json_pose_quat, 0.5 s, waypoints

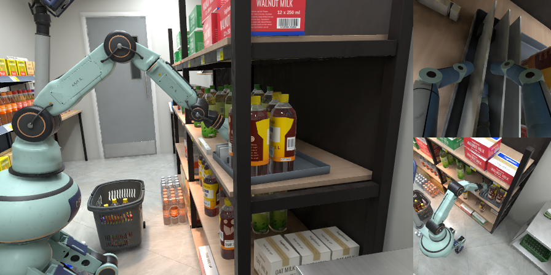R 721 -49 922, 81 -12 -58, -15 -99 1, 27, tips 0 -22 147, 19 11 147, -18 11 147. Base. Camera 292 -1009 1204, 24 94 -24, 97 -26 -4
{"arm": {"position": [0.721, -0.049, 0.922], "rotation": [0.036, 0.886, -0.064, 0.457], "gripper": 0.027, "thumb": [0.000, -0.022, 0.147], "index": [0.019, 0.011, 0.147], "middle": [-0.018, 0.011, 0.147]}, "base": [0.000, 0.000, 0.000]}

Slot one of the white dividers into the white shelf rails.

{"arm": {"position": [0.721, -0.049, 0.923], "rotation": [0.034, 0.886, -0.060, 0.458], "gripper": 0.013, "thumb": [0.000, -0.014, 0.147], "index": [0.011, 0.006, 0.147], "middle": [-0.011, 0.006, 0.147]}, "base": [0.001, 0.000, 0.000]}
